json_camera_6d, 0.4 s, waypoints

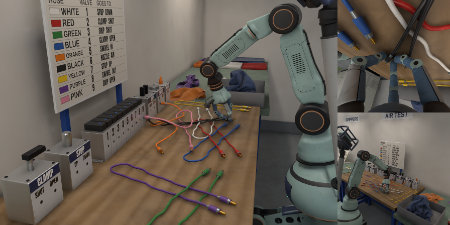R 266 21 1391, 37 85 38, -21 -33 92, 14, tips 0 -27 147, 7 5 146, -9 5 147. Base. Camera 461, -1 -95 -30
{"arm": {"position": [0.266, 0.021, 1.391], "rotation": [-0.906, 0.418, -0.057, -0.208, -0.326, 0.922], "gripper": 0.014, "thumb": [0.000, -0.027, 0.147], "index": [0.007, 0.005, 0.146], "middle": [-0.009, 0.005, 0.147]}, "base": [0.000, 0.000, 0.000]}

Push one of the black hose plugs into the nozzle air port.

{"arm": {"position": [0.266, 0.028, 1.394], "rotation": [-0.906, 0.419, -0.057, -0.209, -0.326, 0.922], "gripper": 0.003, "thumb": [0.000, -0.013, 0.146], "index": [0.004, 0.003, 0.144], "middle": [-0.004, 0.002, 0.144]}, "base": [0.000, 0.000, 0.000]}
